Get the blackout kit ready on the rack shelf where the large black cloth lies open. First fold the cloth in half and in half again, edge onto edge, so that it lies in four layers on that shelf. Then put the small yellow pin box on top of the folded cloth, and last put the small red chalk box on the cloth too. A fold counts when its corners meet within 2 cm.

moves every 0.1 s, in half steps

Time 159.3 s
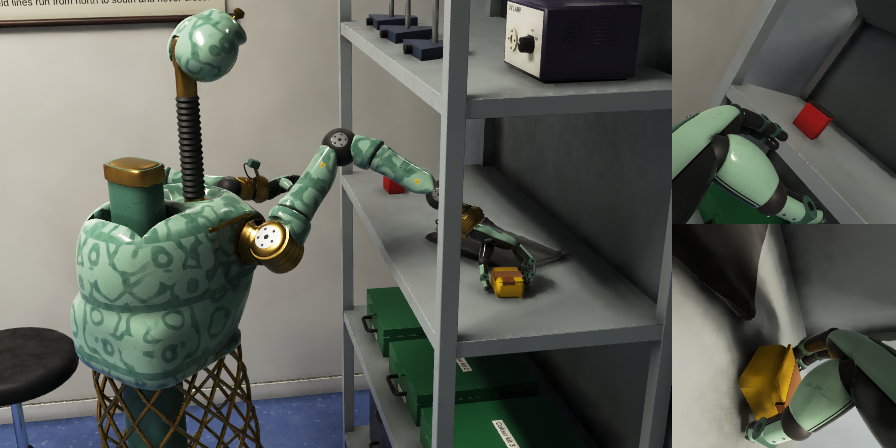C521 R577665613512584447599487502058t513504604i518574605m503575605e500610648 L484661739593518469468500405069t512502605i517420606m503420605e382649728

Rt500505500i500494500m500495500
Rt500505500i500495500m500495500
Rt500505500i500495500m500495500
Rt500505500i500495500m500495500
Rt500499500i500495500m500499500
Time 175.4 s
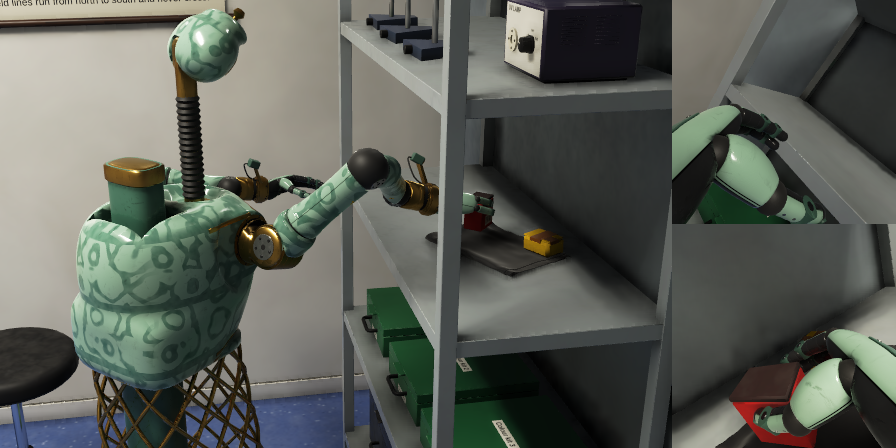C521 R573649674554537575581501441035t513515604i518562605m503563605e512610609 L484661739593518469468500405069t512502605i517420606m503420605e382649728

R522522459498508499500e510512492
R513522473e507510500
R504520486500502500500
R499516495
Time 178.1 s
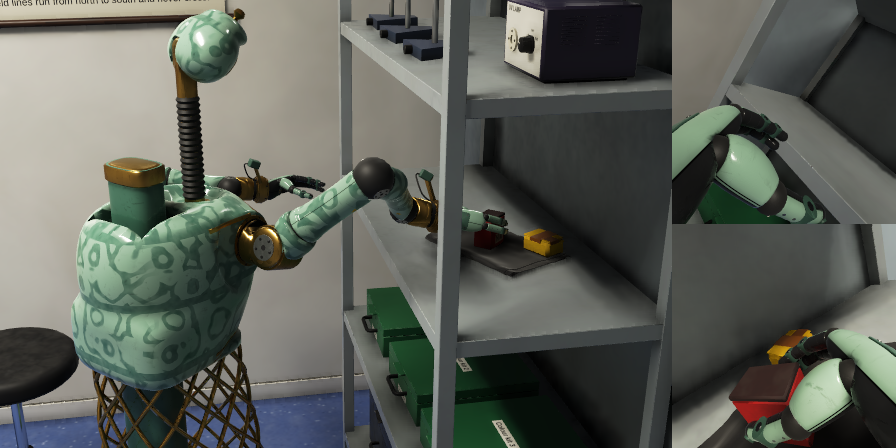C521 R575655667557538573579500438060t513503605i518575605m503576605e513613606 L485661739593518469468500405069t512502605i517420606m503420605e382649728

R469474466e439432529
R474478469e425424565
R478482473t500499500m501501500e429444565
R484482465499500502500e431460562
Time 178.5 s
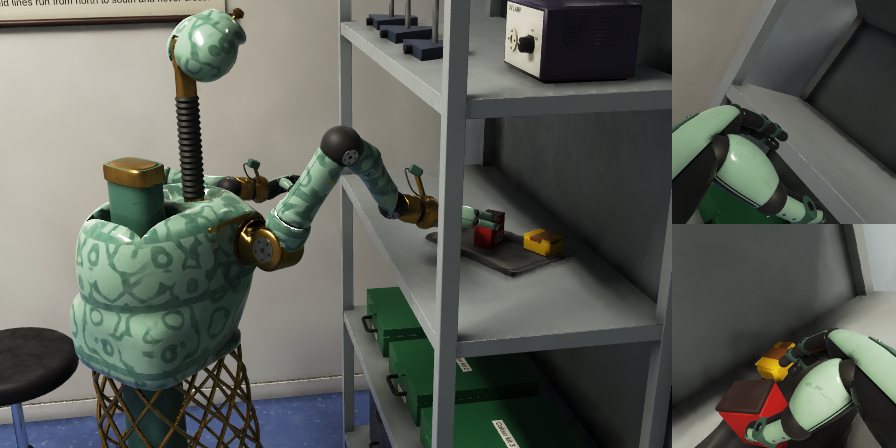C521 R570650661557537573579500439060t513503605i518576605m503576605e499599614 L484661739593518469468500405069t512502605i517420606m503420605e382649728

R489482447496498502500e431468559
R502482429490494506500e447480543
R515486416485490510500e474492520
R523492409482490510500e499500502
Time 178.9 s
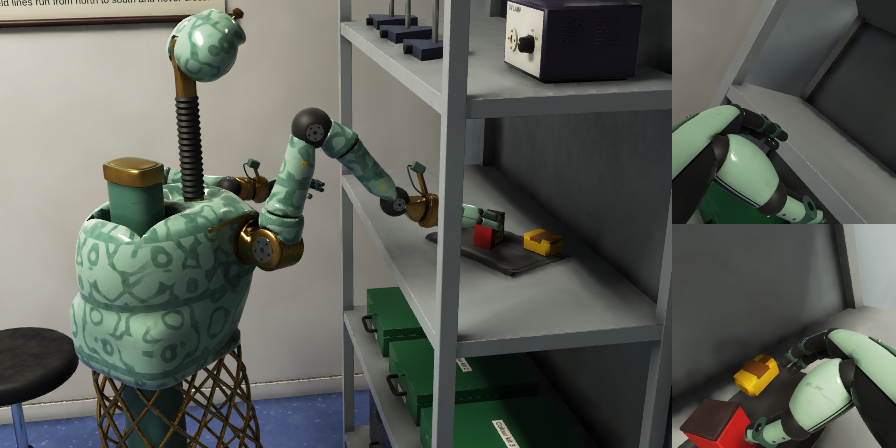C521 R570647647551545573582499443061t513502605i518576605m504576605e487594621 L484661739593518469468500405069t512502605i517420606m503420605e382649728

R527496407480490511500e514504492
R530496406480488511500e525508485
R531494404480486511500e534514485
R529494403479486513500e545520499
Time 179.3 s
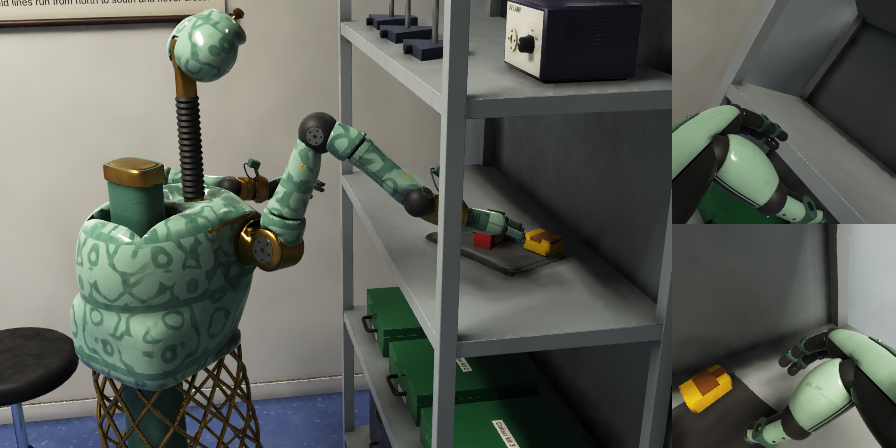C521 R576646625540559570587499451061t513502605i518576605m504576605e492596616 L484661739593518469468500405069t512502605i517420606m503420605e382649728

R527496402479488513500e558528508
R520496422482492510500e553528508
R508498463490496506500e529518506
R498500492
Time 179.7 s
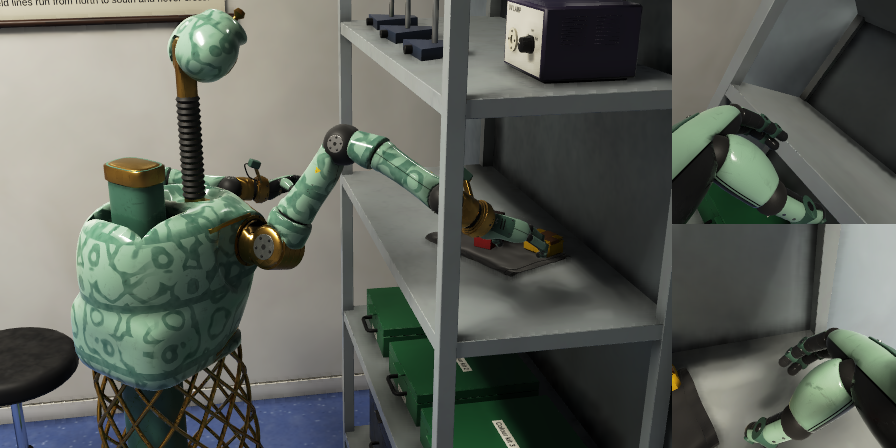C521 R581645609530571564590500457061t513502605i518576605m504576605e501601617 L485661739593518469468500405069t512502605i517420606m503420605e382649728

hold
hold
hold
hold
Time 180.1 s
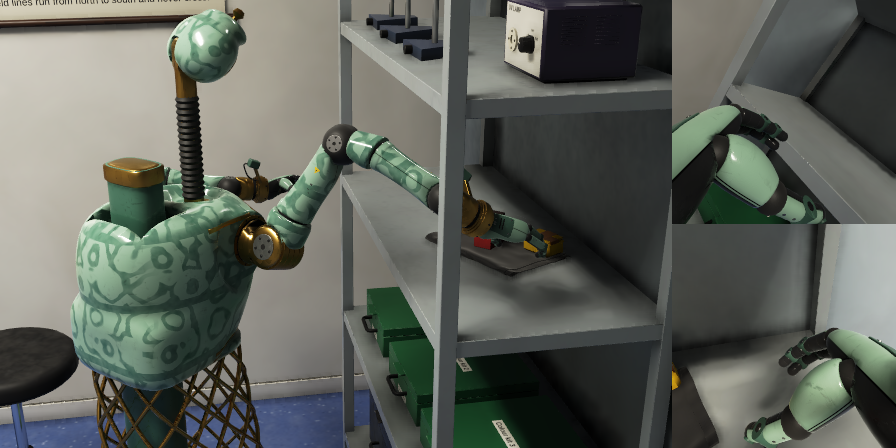C521 R580645610530571564590500457061t513502605i518576605m504576605e501601617 L484661739593518469468500405069t512502605i517420606m503420605e382649728

R500500500
hold
hold
hold
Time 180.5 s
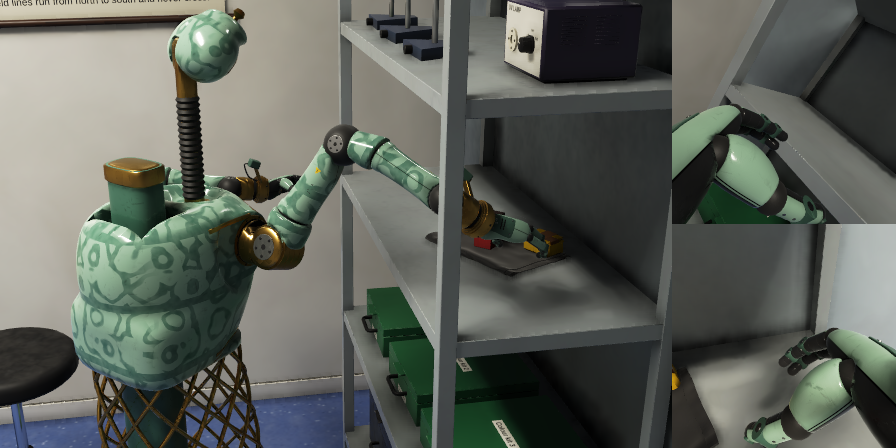C521 R580646610530571564590500457061t513502605i518576605m504576605e501601617 L485661739593518469468500405069t512502605i517420606m503420605e382649728

hold
hold
hold
hold
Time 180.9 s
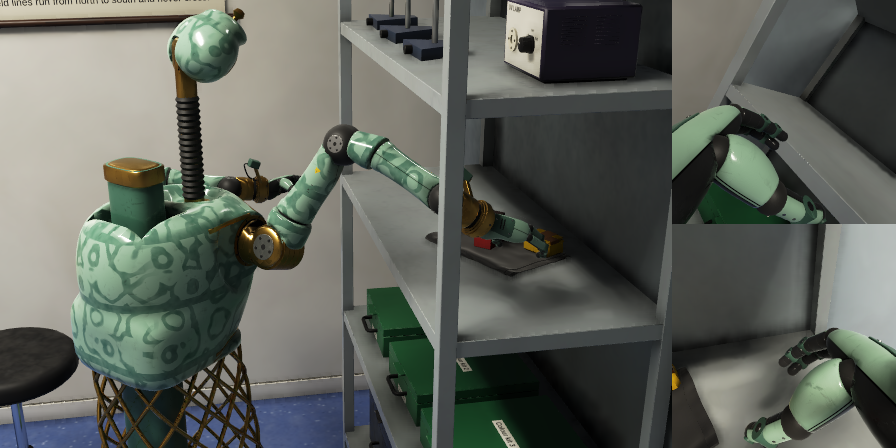C521 R580646610530571564590500457061t513502605i518576605m504576605e501601617 L484661739593518469468500405069t512502605i517420606m503420605e382649728

hold
hold
hold
hold
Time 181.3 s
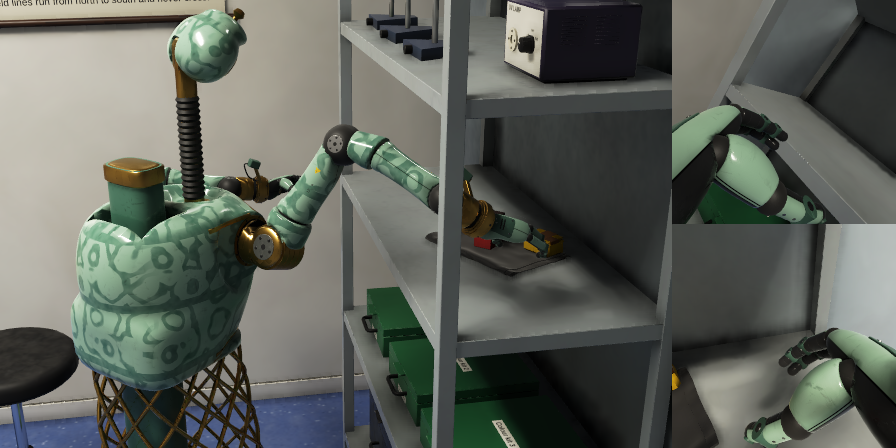C521 R580646610530571564590500457061t513502605i518576605m504576605e501601617 L484661739593518469468500405069t512502605i517420606m503420605e382649728

done
